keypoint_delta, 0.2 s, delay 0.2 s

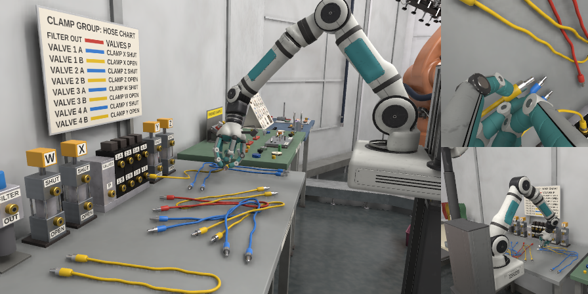R 22 313 1134, -18 91 -37, -98 -14 13, 15, tips 0 -16 142, -20 7 93, 12 17 146, -7 7 147, 12 4 124. Base. Camera 393, 0 22 98, 100 -1 0

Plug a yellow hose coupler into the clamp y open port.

R486494490457496508490500516t500510494i500500501m500500500r506484489l500500500 B500500500
